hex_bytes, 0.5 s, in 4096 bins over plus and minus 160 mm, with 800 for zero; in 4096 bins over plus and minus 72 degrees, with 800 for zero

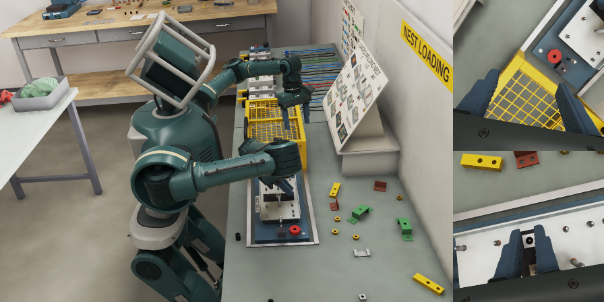R 116 916 1198, 58 82 -3, -5 0 -100, 15. L 173 773 1399, 7 98 -16, -92 0 -39, 70. Base. Camera 986, -6 52 85, 99 11 0

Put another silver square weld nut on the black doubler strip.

7A87FE877800800800FFD8008008008008008005DE800800800
